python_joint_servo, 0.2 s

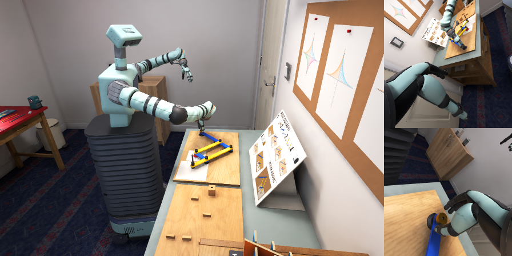R joints 71 40 -75 82 124 -62 -43, 479 -39 56, 0 0 -100, -20 98 0, 39, tips 12 14 105, 18 65 106, 3 66 106. L joints 20 84 5 106 139 -93 -9, 420 370 273, 0 0 -100, -50 87 0, 81, tips 13 10 103, 18 -89 104, 3 -90 105. Torso joints 249. Base. Camera 344 -1304 734, 5 88 -46, 100 -8 -5
right.servo_j([1.243, 0.696, -1.311, 1.426, 2.171, -1.077, -0.745])
right.gripper.move(0.039)
right.move_thumb(0.012, 0.014, 0.105)
right.move_index(0.018, 0.065, 0.106)
right.move_middle(0.003, 0.066, 0.106)
left.servo_j([0.343, 1.472, 0.081, 1.855, 2.425, -1.616, -0.157])
left.gripper.move(0.081)
left.move_thumb(0.013, 0.010, 0.103)
left.move_index(0.018, -0.089, 0.104)
left.move_middle(0.003, -0.090, 0.105)
torso.move(0.249)
base.move(0.000, 0.000, 0.000)

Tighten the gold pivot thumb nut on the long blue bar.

right.servo_j([1.245, 0.671, -1.306, 1.375, 2.234, -1.149, -0.836])
right.move_thumb(0.013, 0.014, 0.105)
left.servo_j([0.342, 1.476, 0.085, 1.856, 2.429, -1.616, -0.156])
torso.move(0.248)
